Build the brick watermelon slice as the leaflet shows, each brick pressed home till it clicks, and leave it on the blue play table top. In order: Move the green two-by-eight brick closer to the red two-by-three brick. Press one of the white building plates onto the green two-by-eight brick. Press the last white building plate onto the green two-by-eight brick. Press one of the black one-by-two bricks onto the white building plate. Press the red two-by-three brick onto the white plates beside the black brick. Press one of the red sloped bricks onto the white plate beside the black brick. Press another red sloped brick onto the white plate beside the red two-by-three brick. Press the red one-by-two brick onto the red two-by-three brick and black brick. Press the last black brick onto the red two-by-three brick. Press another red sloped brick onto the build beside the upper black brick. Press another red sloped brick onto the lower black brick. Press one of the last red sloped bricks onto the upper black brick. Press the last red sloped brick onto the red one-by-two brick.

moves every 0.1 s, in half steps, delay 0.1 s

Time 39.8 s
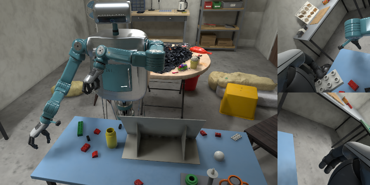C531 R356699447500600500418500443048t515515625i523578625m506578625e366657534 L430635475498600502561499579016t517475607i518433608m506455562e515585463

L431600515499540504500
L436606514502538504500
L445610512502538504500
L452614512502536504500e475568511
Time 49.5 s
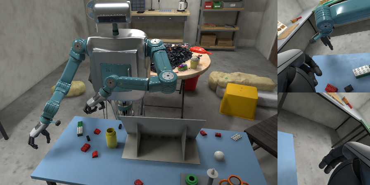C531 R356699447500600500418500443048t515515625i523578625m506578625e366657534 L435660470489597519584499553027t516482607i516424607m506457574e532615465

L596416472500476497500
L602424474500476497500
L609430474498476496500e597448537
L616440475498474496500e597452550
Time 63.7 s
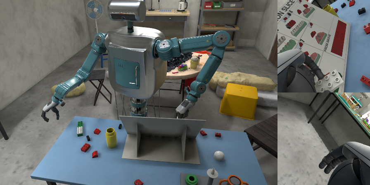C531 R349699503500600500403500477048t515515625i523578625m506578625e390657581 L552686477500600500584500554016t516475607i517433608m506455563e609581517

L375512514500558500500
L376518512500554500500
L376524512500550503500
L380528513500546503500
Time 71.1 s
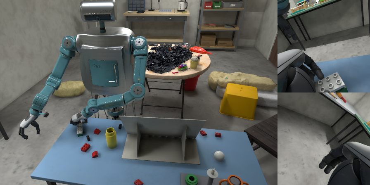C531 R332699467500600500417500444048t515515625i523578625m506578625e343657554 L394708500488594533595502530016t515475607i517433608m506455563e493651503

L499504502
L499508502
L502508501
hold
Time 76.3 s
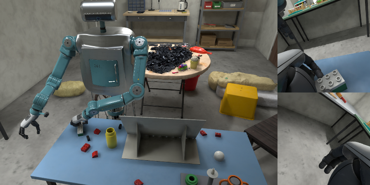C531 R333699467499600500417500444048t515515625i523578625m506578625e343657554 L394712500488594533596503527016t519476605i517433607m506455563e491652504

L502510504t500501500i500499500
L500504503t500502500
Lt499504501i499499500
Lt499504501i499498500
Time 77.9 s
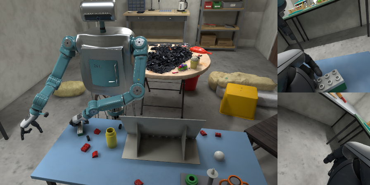C531 R332699467500600500417500444063t516494624i517602625m505544582e343657554 L394711500488594533596503527027t516482606i516424608m506457574e492652504

Rm500500497
Rt500499500i500501500
hold
Lm500499502
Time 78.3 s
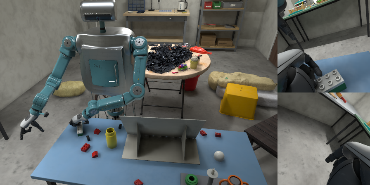C531 R332699467500600500417500444072t515488623i515606624m506543575e343657554 L394711500488594532596503527027t516482606i516424608m506456575e492652504

R503500500t500503501i500497501 L502504501
R514500500500494500500t500508501i500493501 L502492501m501500502
R532500500500488500500t500511501i500488501 L504474501498500499500
R562496500500474500500t500512500i500489500 L519444504496500499500m500500499e529482479
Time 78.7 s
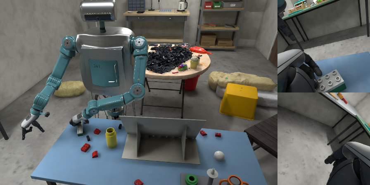C531 R335699467500600500419500442063t515493624i515599626m506543575e343658554 L394710500489594532596502527027t516482606i516424608m506456577e492652504

R592494499500458500500t500512500i500493499 L541424505492500497500m500500498
R606494502500448500500t500512500i500492499 L570438508489500495500
R607496505501442498500t500513500i500488500 L594464513485500494500
R605496504501440498500t500503500i500498500m500500499 L606486516485500494500
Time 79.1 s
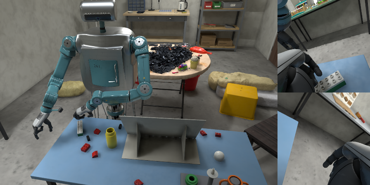C531 R354698467499600500441499419042t515508624i515586625m506543575e345659556 L406697502491596525596502528027t516482606i516424608m506456575e503648500

R601496503501438498500t500507500i500494500m500500498e494496498 L609496516483500493500
R598496503501438498500t500502500m501500500e491492491 L609502516483500493500
R597496505500440500500t500503500m500500501e495492487 L608502518483500493500
R601496506498440499500t500502500i500497500m500500501 L608506520484502491500
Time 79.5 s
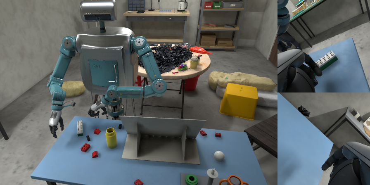C531 R376697468499600500483500401032t515515624i515579625m506543574e345659556 L429696504495599512596502528027t516482606i516424608m506456575e525646504

R609496506500438497500t500507499i500493499m500500498 L605510518486502492500
R611496506501440498500t500501500i500498500m500500499 L594514516489500495500
R611496506501446498500t500499500i500502500m500500501 L578514514491500496500
R601500503501456498500m500500501 L554510511
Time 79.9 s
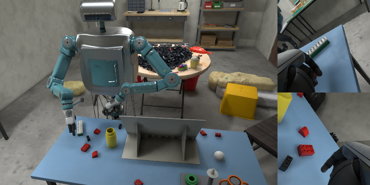C531 R399696469499600500528500404026t515518624i515575625m506543573e347658550 L451698508499600502596500528027t516482606i516424608m506456575e544640513

R582506502500468500500t500498500 L531504505498500499500
R549510500500482500500 L513502502
R522514501
R506510502
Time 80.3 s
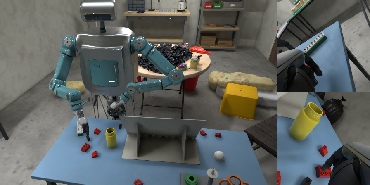C531 R414697469499600500546500411030t515516624i515578625m506543574e354658544 L457699509500600500596500527027t516482606i516424608m506456575e551636518

L498500499
hold
R498500499
R498502499
R498512499
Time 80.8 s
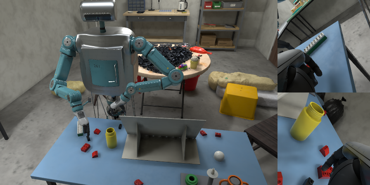C531 R415698470499600500546500411030t515515624i515578625m506543574e354658544 L457699509500600500596500527027t516482606i516424608m506456575e551636517

R498524499
R500536497501498498500
R500544497
R501542498
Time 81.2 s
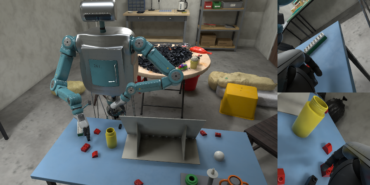C531 R414704469500600501547500412030t515515624i515578625m506543574e355659545 L457699509500600500596500527027t516482606i516424608m506456575e551636517

R500534500
R500524500
R500514500
R500506500
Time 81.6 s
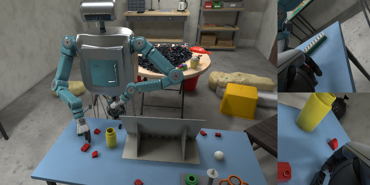C531 R414711469500600501547501412030t515515624i515578625m506543574e356660546 L457699509500600500596500527027t516482606i516424608m506456575e551636517

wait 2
Rt500503500i500497500
Rt500509500i500492500
Rt500512500i500488500
Rt500511500i500489500
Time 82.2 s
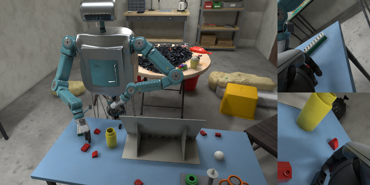C531 R414711469500600500547500412026t515518624i515576625m506543574e356660546 L457699509500600500596500527027t516482606i516424608m506456575e551636517

Rt500510500i500489500
Rt501503499i501495499m500500499
Rt501509497i502489497m500500497
Rt502514495i503484494
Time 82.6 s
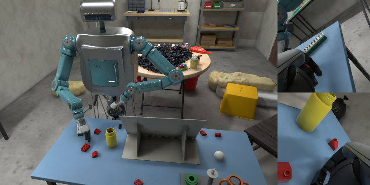C531 R414711469500600500547500412015t515526625i515568626m506543574e356660546 L457699509500600500596500527027t516482606i516424608m506456575e551636517

Rt501515496m500500497
R500498500t501517495i502484495m500500497
R500484500m500500497
R498468503498496499500m500500497
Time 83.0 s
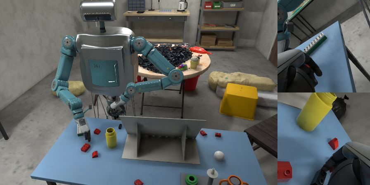C531 R414710469500600501547501412014t515526624i516567625m506544569e356660546 L457699509500600500596500527027t516482606i516424608m506456575e551636517

R490450515498476499500i502484496m500500497
R480438525500454500500
R475440531500440500500m500500497
R477450535502436501500
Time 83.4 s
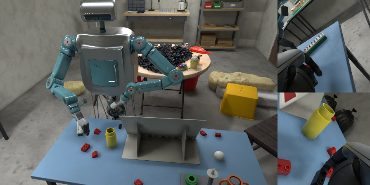C531 R411700473500600499566499425014t515527624i516568625m506544566e349656545 L457699509500600500596500527027t516482606i516424608m506456575e551636517

R475462539503436500500
R471472541503436500500t502516496m500501498
R468484546501434498500
R467492550501434498500
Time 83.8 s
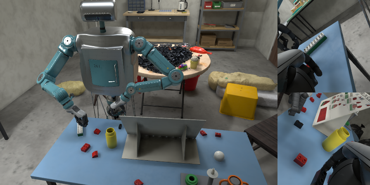C531 R406692481500600500593500463014t515527624i516567625m507544563e337647542 L457699509500600500596500527027t516482606i516424608m506456575e551636517

R466502552503436500500
R466508554503438500500
R466514552503444500500
R470520545503454500500
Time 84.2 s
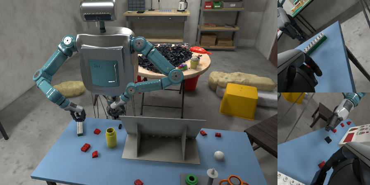C531 R398693493500600500600500508014t515526624i516567625m506545563e332642543 L457699509500600500596500527027t516482606i516424608m506456575e551636517

R481522531502472501500
R490522515502488501500
R497520505
R500520500
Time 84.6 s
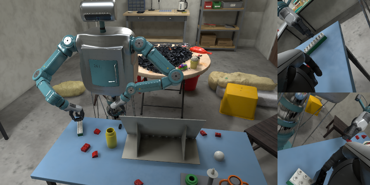C531 R395697498500600501597500526014t515526624i516567625m507545563e331642544 L457699509500600500596500527027t516482606i516424608m506456575e551636517

R500518500
R500514500
R500508500
R500506500
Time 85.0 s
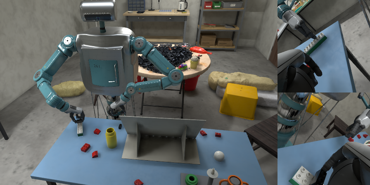C531 R395701498500600501597500526014t515526624i516567625m507545563e332644545 L457699509500600500596500527027t516482606i516424608m506456575e551636517

hold
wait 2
R500502500498500499500
R497506500
R497510500
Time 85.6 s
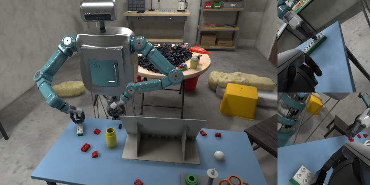C531 R395702498500600501597500526014t515526624i516567625m506545563e332644545 L457699509500600500596500527027t516482606i516424608m506456575e551636517

R500510500
R500510500
R500508500
hold
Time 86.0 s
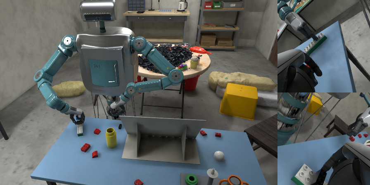C531 R394704498500600501597500526014t515526624i516567625m507545563e332644545 L457699509500600500596500527027t516482606i516424608m506456575e551636517

hold
R502504501
R502506501
R502508501
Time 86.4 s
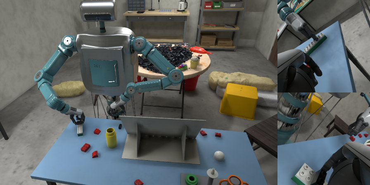C531 R395704498500600501597500526014t515526624i516567625m507545563e332645545 L457699509500600500596500527027t516482606i516424608m506456575e551636517

R502512501
R500510500
R500510500
hold
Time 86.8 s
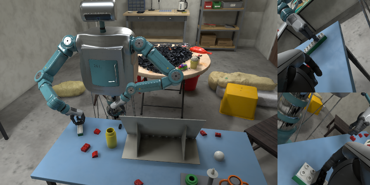C531 R395705498500600501597500526014t516526624i516567625m507545563e333645545 L457699509500600500596500527027t516482606i516424608m506456575e551636517

R500510500
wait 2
R497508500t501508498i501492498
R497506500t499500500i500499500
R498504499t500499500i500501500
Rt500498500i500501500
R498502499t500498500i500502500
R500498500t500497500i500502500
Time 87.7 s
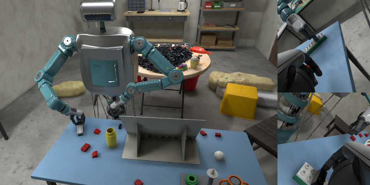C531 R394705498500600501597500526017t515524624i516569625m507545563e333645545 L457699509500600500596500527027t516482606i516424608m506456575e551636517

R500486503t500492500i500509500m500499504
R500474503i500508500m500498507
R500460503m500499509
R499450502
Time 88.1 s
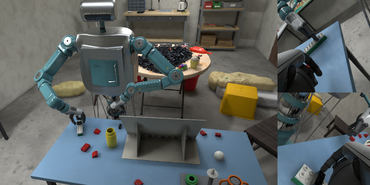C531 R395703499500600501597500526027t515518624i516576625m507543566e332644546 L457699509500600500596500527027t516482606i516424608m506456575e551636517

R500458500m500501504
R500472500
R500486500m500500502
hold
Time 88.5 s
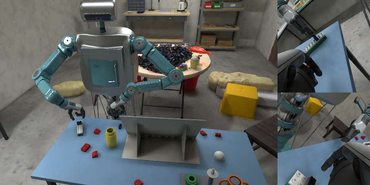C531 R394694499500600500597500526030t515516624i516578625m506544573e330641545 L457699509500600500596500527027t516482606i516424608m506456575e551636517

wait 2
Rt500499501i500501501
Rt500493501i501508501m499501511
Rt500484501i504517501m498514534
Rt500477499i505523498m499537546
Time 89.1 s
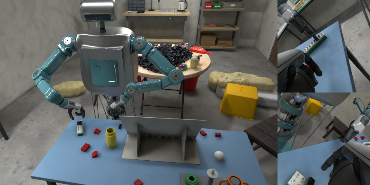C531 R394693499500600501597500526033t515514625i516581626m506543577e330641545 L457699509500600500596500527027t516482606i516424608m506456575e551636517

Rt500479498i506516498m501558537
Ri505511498m502544517
Rm501526502
Rm500512500
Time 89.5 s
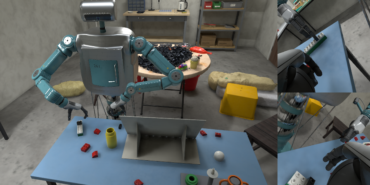C531 R394694499500600501597500526095t515489623i522604625m506594626e330641545 L457699509500600500596500527027t516482606i516424608m506456575e551636517

Rm500507500
R503500492500504500500t500505501i500491501m500491500
R509500477500508500500t500510501i500485501
R520500451498516499500t500514501i500486501m500489500
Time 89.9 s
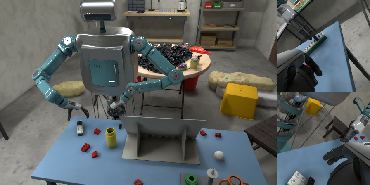C531 R395694498500600501597500525096t515489623i524604625m506603626e330641545 L457699509500600500596500527027t516482606i516424608m506456575e551636517

R535500419498530499500t500513500i500489500m500490500
R544500396500542500500t500512500i500488500m500488500
R549502385500550500500t500512500i500489500m500488500
R551504384499554502500t500504500i500500499m500499500
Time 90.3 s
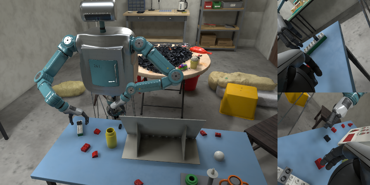C531 R401694483501600501600499505066t515505624i524586626m506587625e338643536 L457699509500600500596500527027t516482606i516424608m506456575e551636517

R548504387497554500500t500509500i500498500m500497500e563494446
R544504396497546500500t500502500i500497500m500496500
R539508410497536500500t500504500
R529512435497524500500t500504500i500497500
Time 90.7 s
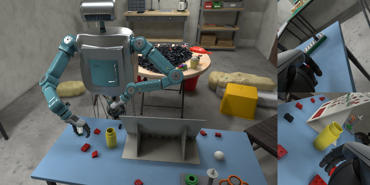C531 R411695459500600501595500468051t515514624i524580625m506581625e352642525 L457699509500600500596500527027t516482606i516424608m506456575e551636517

R514516466t500501500i500499500
R504514488
hold
hold
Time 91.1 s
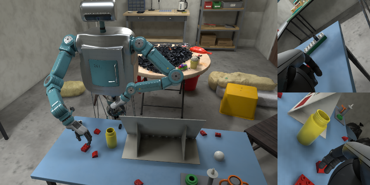C531 R415698450500600500591500458047t515516624i524578625m506578625e360641520 L457699509500600500596500527027t516482606i516424608m506456575e551636517

hold
R500512500
R499524502
R499538504
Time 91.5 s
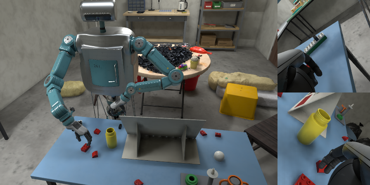C531 R415699450500600500591500458047t515515624i524578625m506578625e361641520 L457699509500600500596500527027t516482606i516424608m506456575e551636517

R500546503
R499544502
R497536500
R500524500
